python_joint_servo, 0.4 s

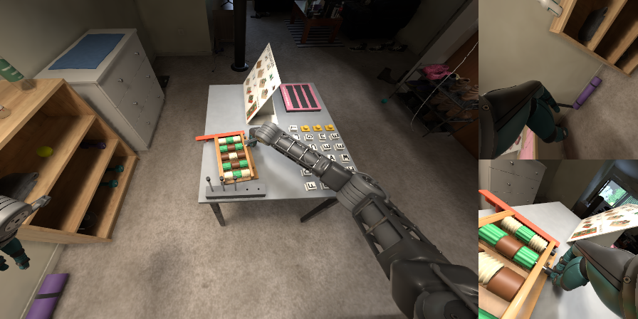R joints 47 36 -51 77 30 -63 44, 682 -271 39, 0 0 -100, 99 -16 0, 0, tips 15 42 124, 24 50 125, 6 50 125, -10 43 56. L joints 105 73 -116 102 57 -110 89, 427 545 185, -47 16 -87, -28 -96 -2, 21, tips 15 -21 124, 15 -72 125, 7 -44 74, -10 -41 66. Torso joints 375. Base. Head -20 57. Camera 225 -24 695, 51 -19 -84, -35 -94 0
right.servo_j([0.821, 0.624, -0.893, 1.345, 0.531, -1.094, 0.771])
right.gripper.move(0.000)
right.move_thumb(0.015, 0.042, 0.124)
right.move_index(0.024, 0.050, 0.125)
right.move_middle(0.006, 0.050, 0.125)
right.move_ring(-0.010, 0.043, 0.056)
left.servo_j([1.828, 1.282, -2.026, 1.789, 1.003, -1.927, 1.556])
left.gripper.move(0.021)
left.move_thumb(0.015, -0.021, 0.124)
left.move_index(0.015, -0.072, 0.125)
left.move_middle(0.007, -0.044, 0.074)
left.move_ring(-0.010, -0.041, 0.066)
torso.move(0.375)
base.move(0.000, 0.000, 0.000)
head.move(-0.355, 1.001)

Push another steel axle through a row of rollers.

right.servo_j([0.826, 0.604, -0.897, 1.338, 0.518, -1.102, 0.782])
right.move_thumb(0.016, 0.049, 0.122)
right.move_index(0.023, 0.047, 0.124)
right.move_middle(0.006, 0.047, 0.123)
left.move_thumb(0.014, -0.021, 0.124)
left.move_ring(-0.010, -0.040, 0.066)
head.move(-0.354, 1.001)
